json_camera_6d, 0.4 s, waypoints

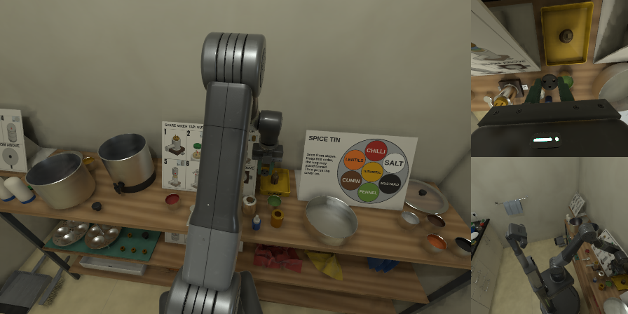R 118 56 868, -1 77 64, 99 9 -9, 32. Base. Camera 1531, 0 -76 -65
{"arm": {"position": [0.118, 0.056, 0.868], "rotation": [0.127, -0.636, 0.761, 0.992, 0.085, -0.094], "gripper": 0.032}, "base": [0.000, 0.000, 0.000]}

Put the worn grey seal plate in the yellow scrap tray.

{"arm": {"position": [0.169, 0.100, 0.931], "rotation": [0.127, -0.639, 0.758, 0.992, 0.081, -0.097], "gripper": 0.023}, "base": [0.000, 0.000, 0.000]}
